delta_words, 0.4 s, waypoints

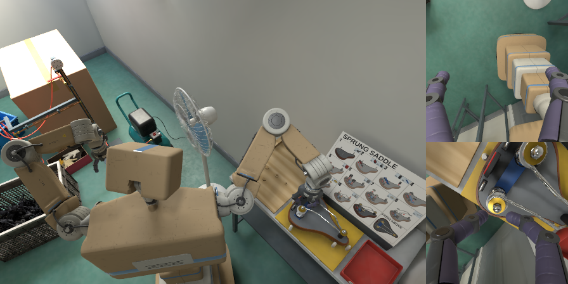R 322 1035 484, 0 100 -1, 95 0 -30, 23, tips 0 -20 146, 0 20 146. L -519 939 643, 0 100 0, 99 0 13, 126, tips 0 75 146, 0 -74 147. Base. Camera 1203, -5 77 63, 100 7 0

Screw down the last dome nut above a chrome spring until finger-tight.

R right 1 down 27 near 1 ccw 3 open 1t500500500i500501500 L right 0 tipaway 0 B500500500
